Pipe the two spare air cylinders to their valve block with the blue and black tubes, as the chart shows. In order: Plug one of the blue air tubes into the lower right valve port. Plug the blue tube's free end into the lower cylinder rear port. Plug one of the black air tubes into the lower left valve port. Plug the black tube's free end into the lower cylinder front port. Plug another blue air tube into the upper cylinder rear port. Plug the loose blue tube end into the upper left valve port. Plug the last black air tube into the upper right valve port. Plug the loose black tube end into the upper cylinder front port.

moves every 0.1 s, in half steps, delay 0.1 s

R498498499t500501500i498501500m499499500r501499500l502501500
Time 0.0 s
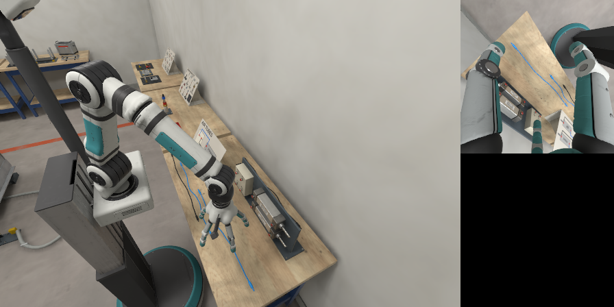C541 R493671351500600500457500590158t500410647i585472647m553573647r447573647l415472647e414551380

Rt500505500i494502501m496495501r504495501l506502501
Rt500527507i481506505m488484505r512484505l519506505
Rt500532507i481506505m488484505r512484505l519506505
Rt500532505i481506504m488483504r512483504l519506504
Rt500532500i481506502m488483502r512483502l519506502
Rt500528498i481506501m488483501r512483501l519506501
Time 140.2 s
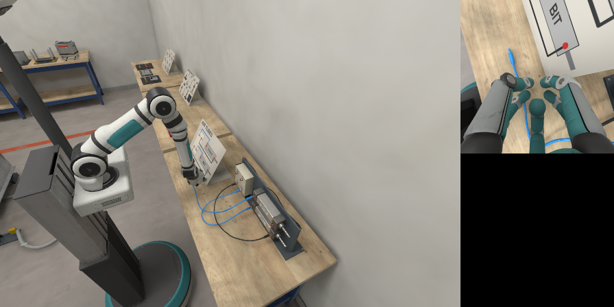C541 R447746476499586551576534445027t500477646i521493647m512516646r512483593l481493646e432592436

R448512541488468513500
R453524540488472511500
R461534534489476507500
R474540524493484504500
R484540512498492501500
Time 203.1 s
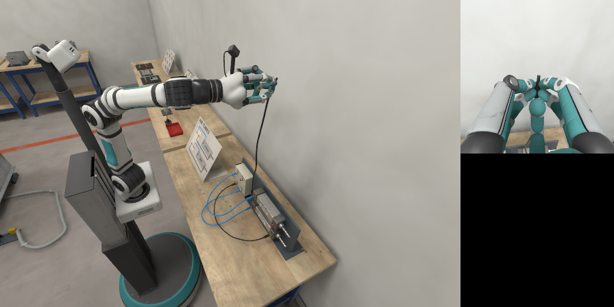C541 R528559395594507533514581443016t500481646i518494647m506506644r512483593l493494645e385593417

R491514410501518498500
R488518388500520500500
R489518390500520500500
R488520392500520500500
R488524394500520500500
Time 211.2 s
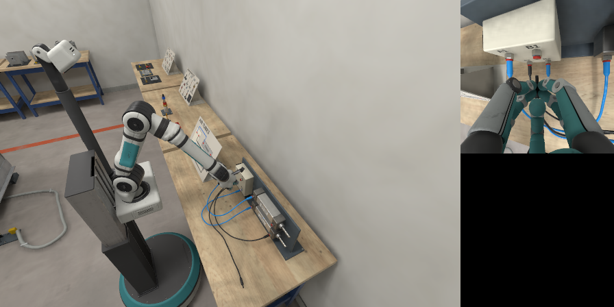C541 R503725451521587545451549428014t500485647i515495647m506507645r512483593l492495645e416600421

R531490509493494517500
R523494507495496511500
R513496504
R509496505
R509498505
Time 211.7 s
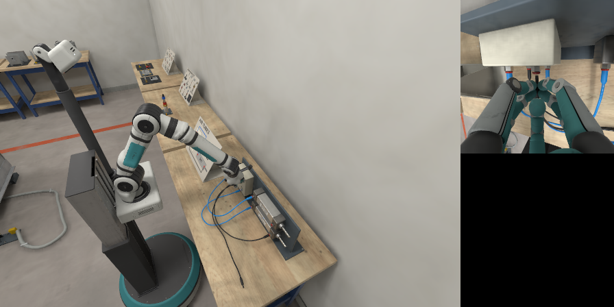C541 R508724453513590541449542425014t500485647i515495647m507507645r512483593l492495645e422603422

hold
R502498501
hold
hold
hold
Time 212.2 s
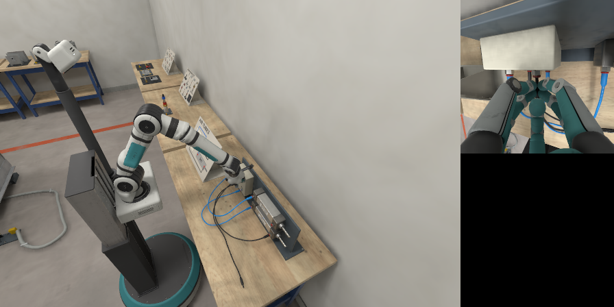C541 R510724454513590541449542425014t500485647i515495647m506507645r512483593l492496645e423603423

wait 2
R501498498
R502498501
R504498501
R508498502
hold
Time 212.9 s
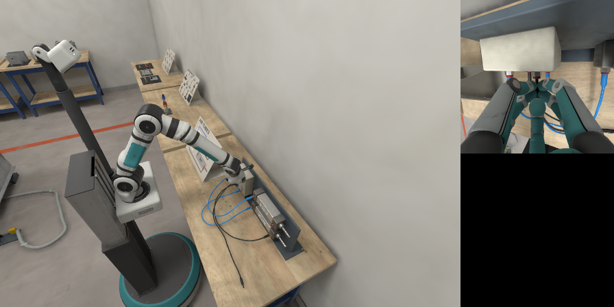C541 R510724454513590541449542425014t500485647i515495647m506508645r512483593l492497645e423604423

hold
R502496501
hold
Rt500492500i507498499m503504499l496498499
Rm505507500l492497500
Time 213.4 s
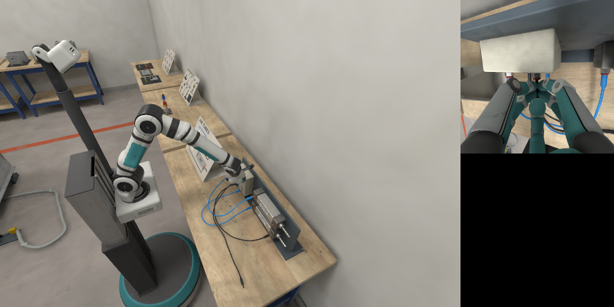C541 R511724454513590541449542425016t500484647i515495647m506509645r512483593l491497644e423604423

Ri506498500
Rt500493501m505507501l492498500
Rt500489502m502503500l494499500
Rt500487503m500501500l497499500
Rt500494502m500499501l499500501
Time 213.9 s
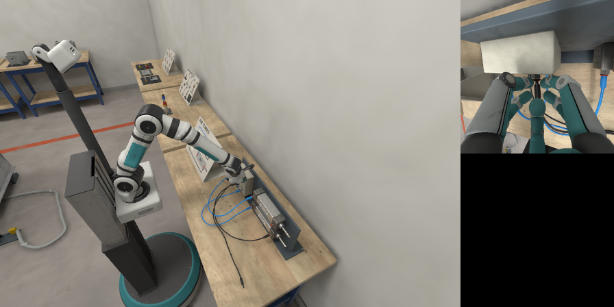C541 R511724454513590541449542425029t500474647i521493646m511516645r512483593l482495644e424604423

Rt500504500l501500501
Rt500507499i501500500m500499501l501500501
Rt500506499l501500501
Rl501500501
Rt500502500
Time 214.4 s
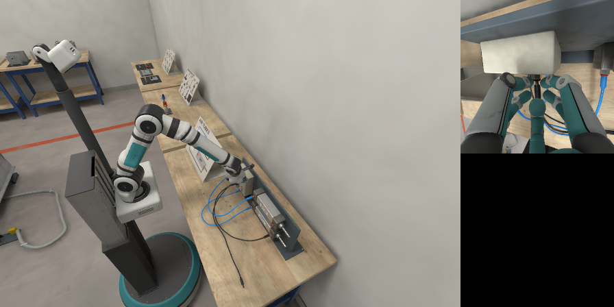C541 R511724454513590541449542425026t500477647i521493646m511515646r512483593l482494646e423604423

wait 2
R492502498t500501499
R487506496t500502498
R483510495
R483508495t500499500
R483508495
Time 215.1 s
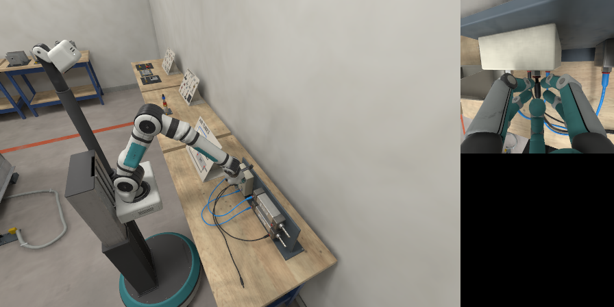C541 R509725454513590541449542425024t500479645i522493646m511515646r512483593l483494646e423604423

R483508495
hold
R497500497
R499498498
hold
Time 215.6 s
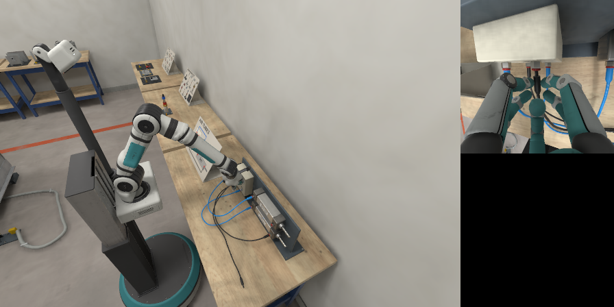C541 R506727453513590541449542425026t500477646i522493647m511515646r512483593l483494646e422603422

Rt500501501m495493500l508502500
Rm490486490l516505490
Rm490486490l516505490
Rt500500499m490487489l516505489
Rt500501498m490487489l515506489
Rt500502497m490488489l514507489
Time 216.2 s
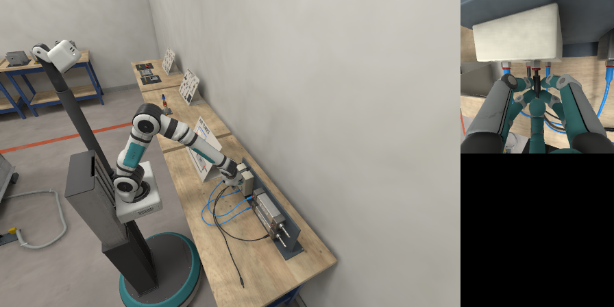C541 R506727453513590541449542425020t500477647i522493647m507508643r512483593l492496642e422603422

Rt500504497
Rt500504498m489488489
Rt500505499
Rt500504500
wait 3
R500496500
R504496501
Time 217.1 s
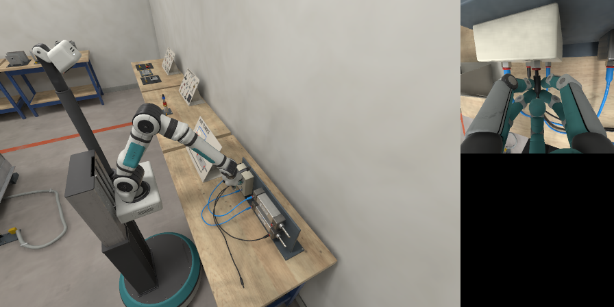C541 R506727453513590541449542425018t500480646i522493647m507508642r512483593l492496642e422603422

R510496503t500497501
R513496504t500495501
R517496505t500494501
R519496508l515505489
R519496508t500501500m492485489
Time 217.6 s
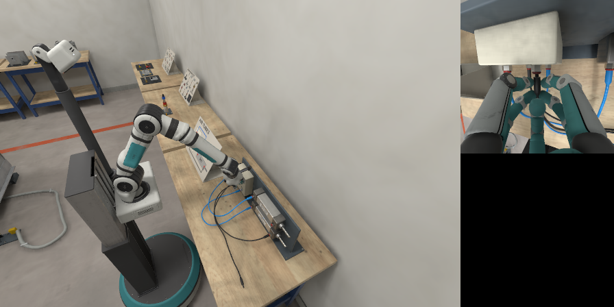C541 R508727454512590541449542424022t500475647i522493647m505510643r512483593l490499642e424604423

R519494508m493484489l517502489
R521494508
R521496508
hold
hold
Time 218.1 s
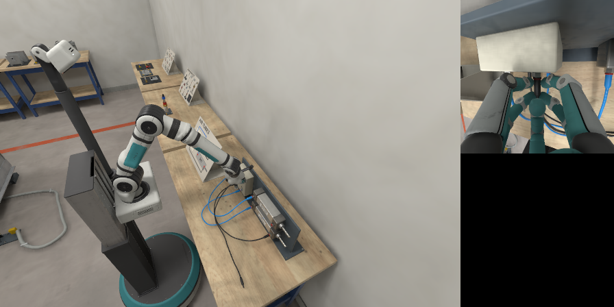C541 R510726455512590541449541424022t500477647i522493647m503512643r512483593l488501643e425605423

R510498501t500502500
R504500499t500503499
R499500498t500505498
R495502496l517502489
R493502496t500503498m492485489l516504489
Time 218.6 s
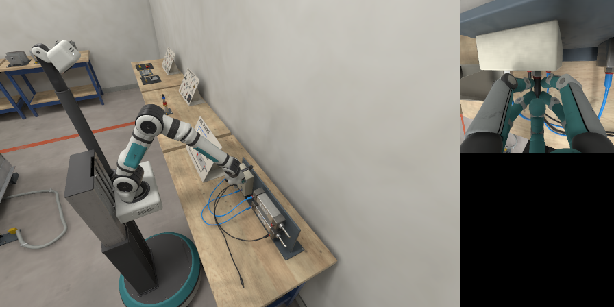C541 R509727455512590541449542424020t500479646i522493647m505510643r512483593l490499642e424604423

R493500496500500500500m490487489l515506489
R495500496
hold
hold
Rt500498501m501502498l497500499
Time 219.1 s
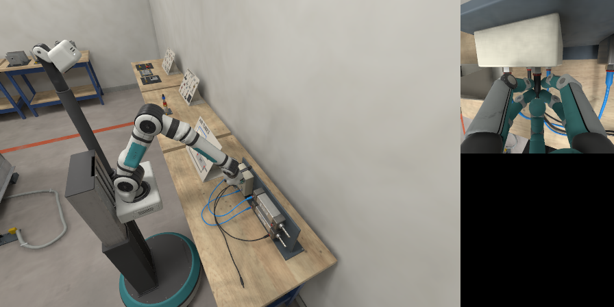C541 R508727454512590541449542424018t500479645i522493647m507507642r512483593l492495642e423604423

Rt500497502m505507500l492498500
R497498497
Rm505507500l492497500
Rt500502500m505508500l492497500
Rt500503499m504506500
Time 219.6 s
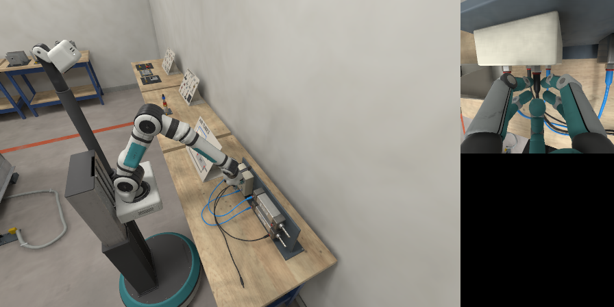C541 R507727454512590541449542425026t500476647i522493647m512514641r512483593l484493641e423604423

Rt500503498m502503501
Rt500504497m501501501l498499501
Rt500504496
Rt500504496
Rt500504498
Rt500503500
R499494496t500501502
R502472488t500500503i499499500
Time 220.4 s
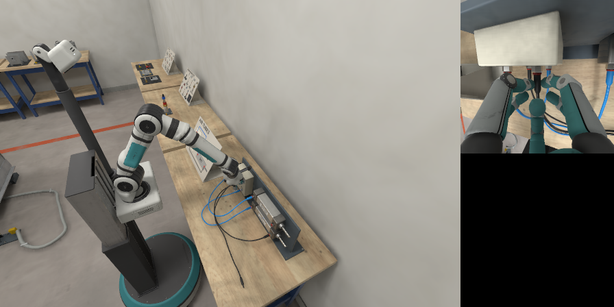C541 R507727454512590541449542424027t500480645i522493647m515519642r512483593l479491642e423604423

R503446476502502499500t500498503
R499436460509508497500
R492444450516516494500t500498500m498499502l501502502
R489472447519522491500t500499499m496497502l503503502
R487498446518528489500m496496502l504503502
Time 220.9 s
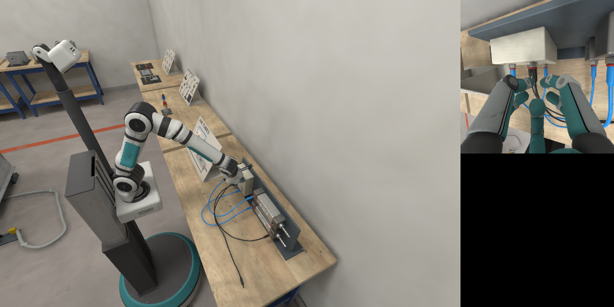C541 R508715447517587546446547430029t500478648i521493647m515519643r512483593l479491643e415600419

R486514444514530488500t500500499m498498502l502501502
R484518441512532489500m500500502l500500502
R484518441508534488500
R485518439503536488500m500500501l500500501
R485518439501536490500
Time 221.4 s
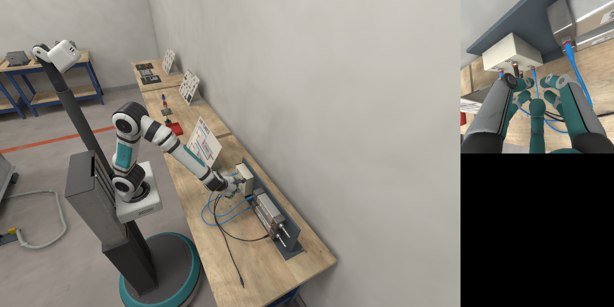C541 R505718430542577548435562457027t500478647i521493647m512517646r512483593l480493646e408597414

R487514440500536492500
R490512441498536493500
R492510441495536496500
R494510444492536498500
R494512444489536501500
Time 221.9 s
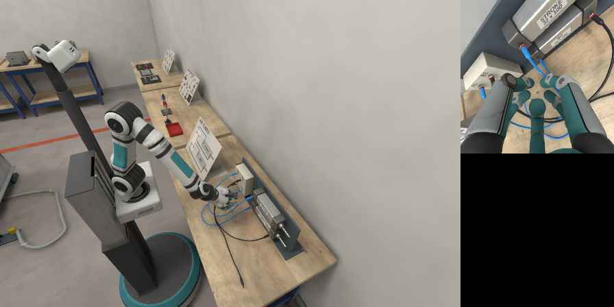C541 R503722415559575532429566477026t500478647i521493647m512516647r512483593l481493647e404596413

R494516444488536507500
R495518446486534511500
R497520447484532512500
R497522447483530514500
R496520451485526514500
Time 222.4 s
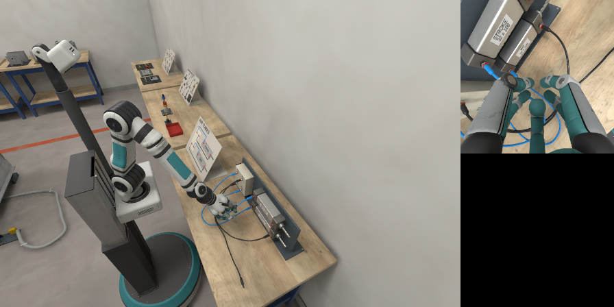C541 R501727398559581501419559495026t500478647i521493647m512516647r512483593l481493647e405596413

R497514455486524512500
R499510454484524512500
R500508446484526512500
R498504437483528514500
R497500432485532514500
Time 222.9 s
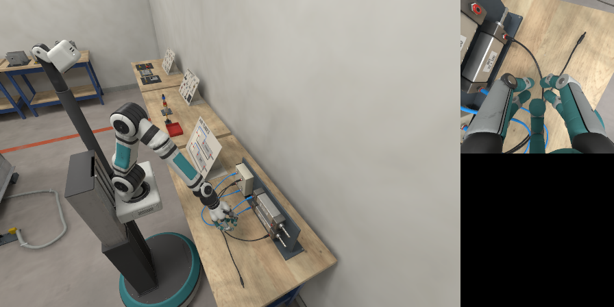C541 R501731384546586477413549508026t500478647i521493647m512516647r512483593l481493647e411598412

R496498430488534513500
R494500429492534512500
R492508435498530512500
R494526444503526511500i500501500
R496540457503520509500
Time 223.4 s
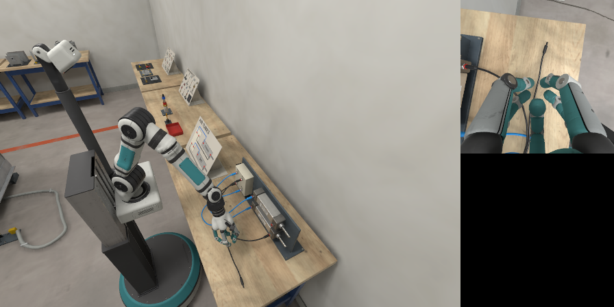C541 R499732367528588462413540528026t500478647i521493647m512516647r512483593l481493647e416601409

R500544473503512505500
R500536487
R497520497500502500500
hold
hold
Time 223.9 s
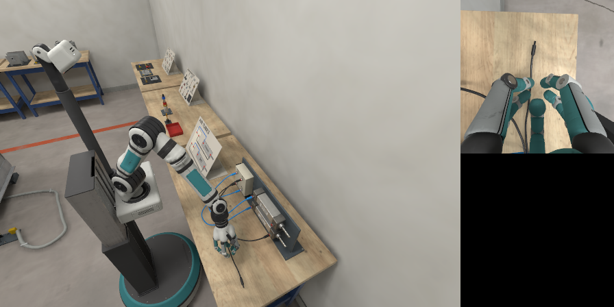C541 R499742361520590461414535538026t500478647i521493647m512516647r512483593l481493647e425606405

hold
hold
R515510484500504500500
R531522465500510500500
R541536454500514500500
R543540448498516499500
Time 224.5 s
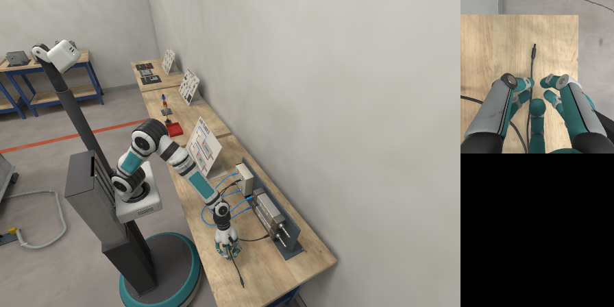C541 R502745357518590461416535541026t500478647i521493647m512516647r512483593l481493647e429609403

R538540451498514499500
R532536457501512498500
R523530465501512498500
R514524473498510499500
R506512485
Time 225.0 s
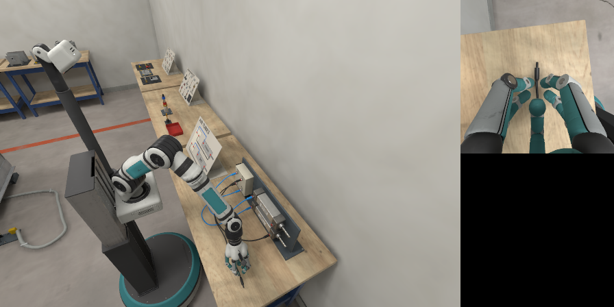C541 R512755345513590459422535551026t500478647i521493647m512516647r512483593l481493647e441622396

R501502496
hold
hold
hold
hold
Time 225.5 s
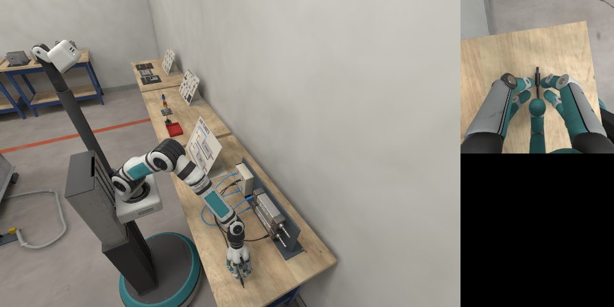C541 R513757343512590458423536553026t500478647i521493647m512516647r512483593l481493647e443624395

R498498501
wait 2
R502516486501500498500
R505532470
R504530474
R502516488
R499510498
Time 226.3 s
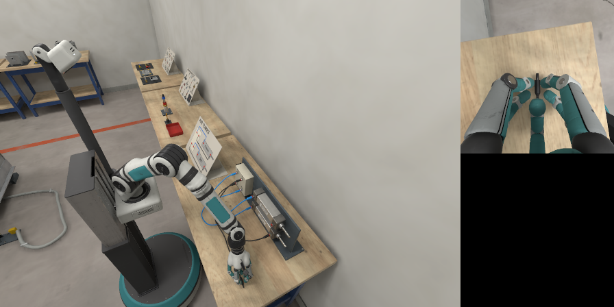C541 R514762339513590458423536553026t500478647i521493647m512516647r512483593l481493647e445628392

R498512499
R498514499
R498512501
R498508501
Rm499503501l498501501
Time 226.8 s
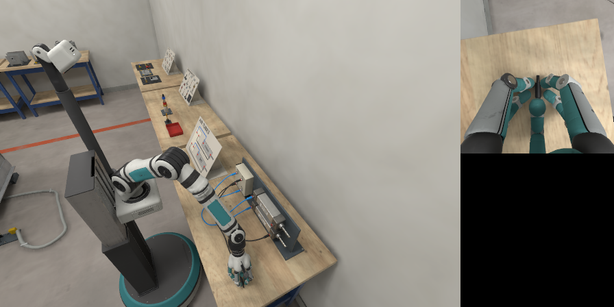C541 R514765339513590458423536553026t500478647i521493647m513515646r512483593l482493646e447630391

Rm498506502l496503502
Rm497508502l495504502
Rt500504500i496501500m491496500l507506500
R496506501m490491495l516507490
Rm491492495l515506490
Rm494496497l511504492
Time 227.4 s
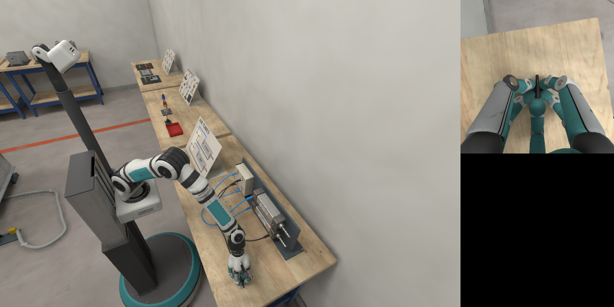C541 R514766339513590458423536553019t500481647i518494647m508509644r512483593l490497642e447631391

Rm494498498l507504495
Rl505504496
Rl505504497
Rl504504497
Rm494499498
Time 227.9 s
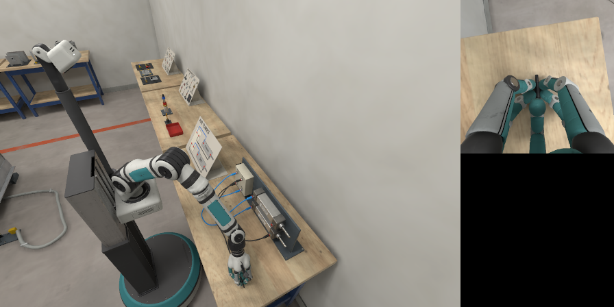C541 R514766339513590458423536553018t500482647i517494646m508509645r512483593l490496642e447631391

hold
Rm495499499
Rl506504496
hold
Rm495500499l507504495
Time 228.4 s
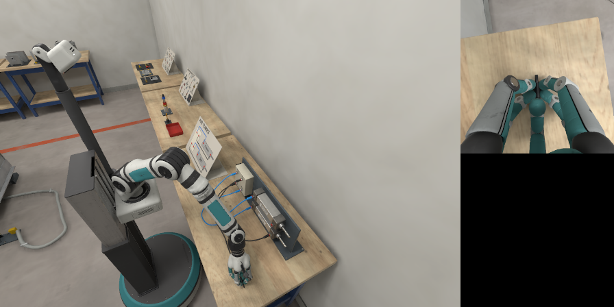C541 R514766339513590458423536553018t500482647i517494646m508509645r512483593l490497642e447631391

hold
R498500499
R498498499
Rl506504496
hold
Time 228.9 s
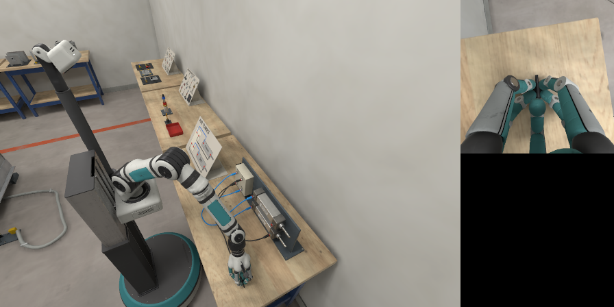C541 R514766339513590458423536553019t500482647i517494646m508510645r512483593l491497642e447631391

Rl505504497
Rm495498498
Rm491490494l511504494
Rm489487489l515505488
Rl514505489
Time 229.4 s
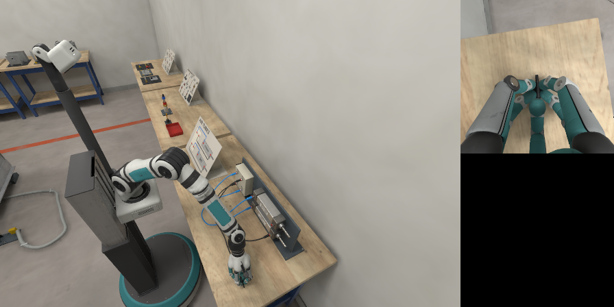C541 R514766339513590458423536553018t500482647i517494646m508509646r512483593l492496642e447631391

Rm489489490l513507489
Rm488491491l512508490
hold
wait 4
R496466501
R496434499
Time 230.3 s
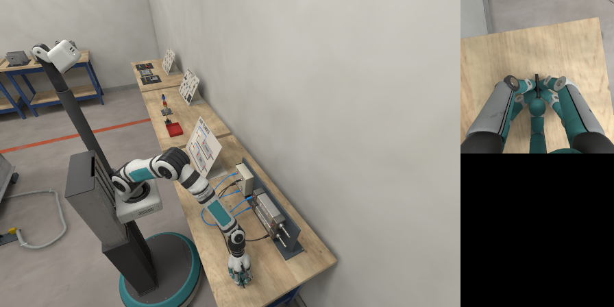C541 R514766339513590458423536553018t500482647i517494647m509508645r512483593l493495641e447631391

R496408499
R496398501
R496390505501498498500
R496392507501494496500
R499408510501484490500
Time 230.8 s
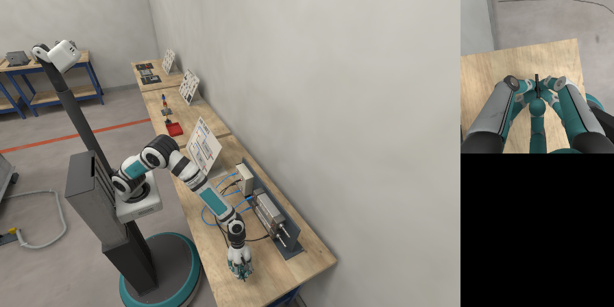C541 R514740339515590458423537552018t500482647i517494647m509508645r512483593l493496641e433614396

R502428513503476484500
R508460517502472480500
R509486517501472477500
R509504519499472477500
R509508519499472477500
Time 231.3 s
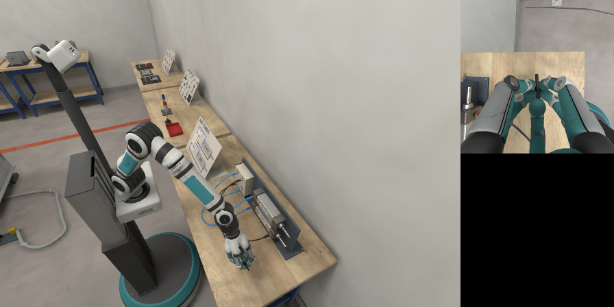C541 R516728343535586464420548536018t500482647i517494647m509508645r512483593l493496641e424607399

R506506516499478481500
R501504511500486487500
R500502508498490491500
R499502510500492492500
R498504512500492492500
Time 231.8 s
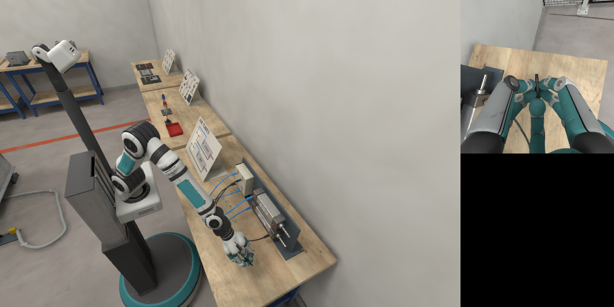C541 R518729346554579471423560521018t500482647i517494647m509508645r512483593l493496641e422606398

R498504512500490492500
R499502516500484485500
R499500525500476479500
R500498529501470477500
R502496530500468479500
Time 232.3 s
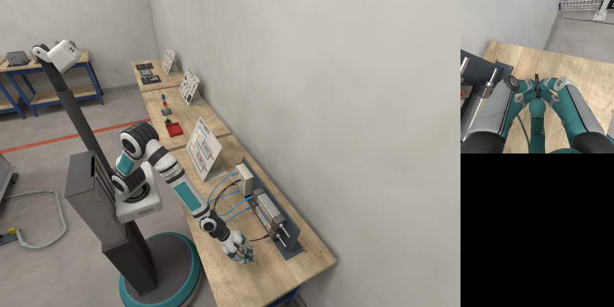C541 R519730352568571480430570510018t500482647i517494647m509508645r512483593l493496641e421606396

R505494526501466484500
R508490521502464488500
R509488519502464492500
R508490517501464498500
R508488517499462502500
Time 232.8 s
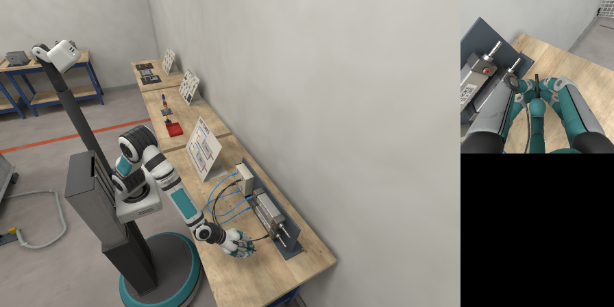C541 R521728358578563502438578491018t500482647i517494647m509508645r512483593l493496641e421608392

R508486517500462506500
R507484519500462508500
R508482521498462508500
R510478522498462508500
R512474524497462510500
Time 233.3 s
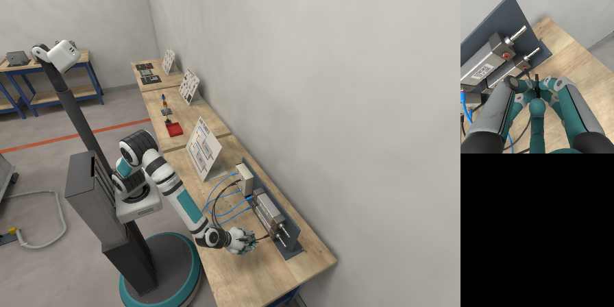C541 R523725363570566527441575469018t500482647i517494647m509508645r512483593l493496641e422610389

R513470525497464512500
R513470525494464513500
R512470524494466515500
R510472522494466515500
R510478522493468517500
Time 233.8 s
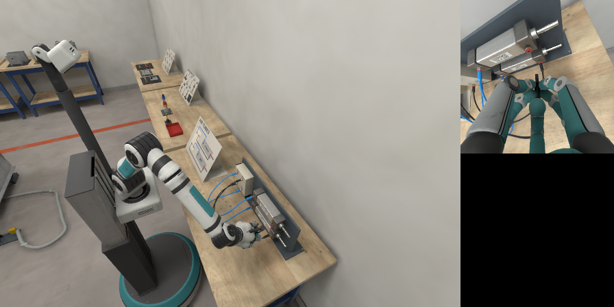C541 R527718370550575544447566447018t500482647i517494647m509508645r512483593l492496641e426612389

R513488520490470520500
R523510521489478516500
R532538520493486510500
R530550517496492505500
R523546513
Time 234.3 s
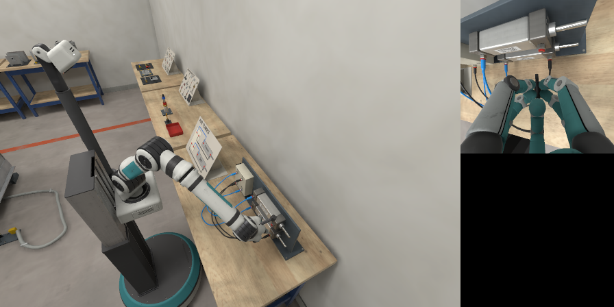C541 R532719376528584547452554431018t500482647i517494647m509508645r512483593l492496641e435619389

R512526510
hold
hold
hold
R498498499
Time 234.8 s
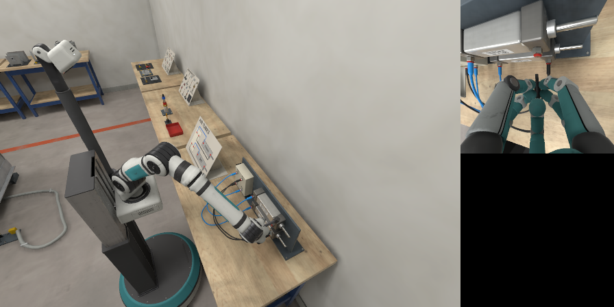C541 R535726378526584547453554430018t500482647i517494647m509508645r512483593l492496641e439623389

hold
hold
hold
hold
hold
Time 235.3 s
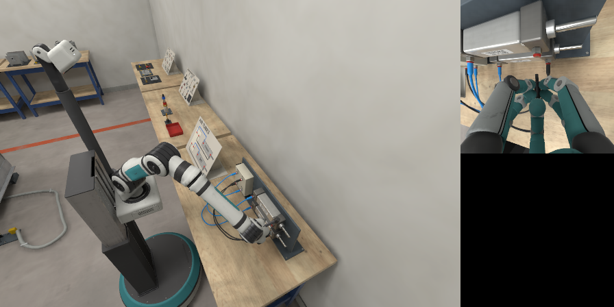C541 R535726377526584547453554430018t500482647i517494647m509508645r512483593l492496641e439623389

R498498501499500502500
hold
hold
hold
hold
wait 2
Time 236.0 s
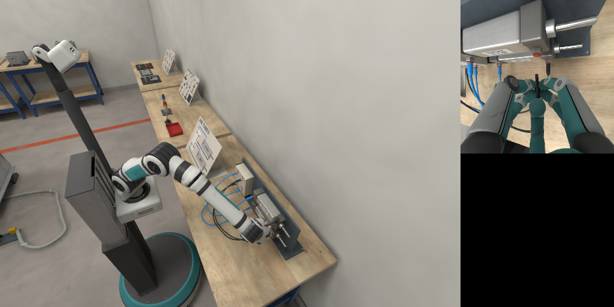C541 R535726377526585546452553430018t500482647i517494647m509508645r512483593l492496641e440623389

hold
R508494507500502500500
R518492510499504502500
R523492513497506503500
R521492513497506503500
R516494509
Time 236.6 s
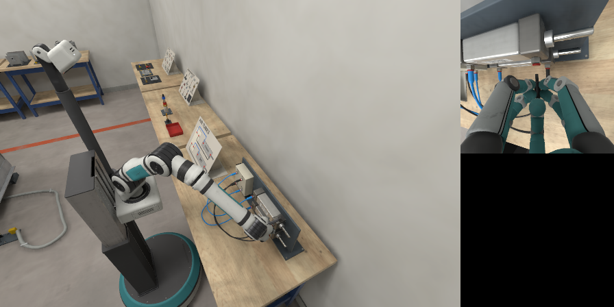C541 R540725380526586544449551431018t500482647i517494647m509508645r512483593l492496641e442625391

R511496505
R508498507
R510496507
hold
hold
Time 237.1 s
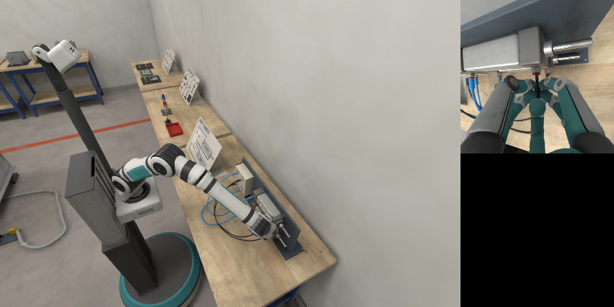C541 R543725381525586544448551431018t500482647i517495647m508510645r512483593l491498641e443626391

hold
R494498500
R488498497
R485498495
R483496495
